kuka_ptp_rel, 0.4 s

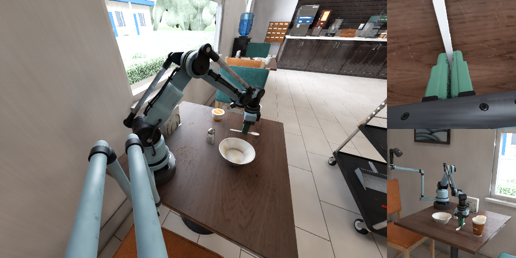R joints -7 44 125 0 90 44, 475 59 771, 0 0 -100, 60 80 0, 8. Camera 30 -359 1218, 27 73 -62, 94 -34 0

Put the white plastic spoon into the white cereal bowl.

PTP_REL {A1 6.30, A2 -12.71, A3 -5.63, A4 5.27, A5 6.97, A6 -5.92}
GRIP(7.2)
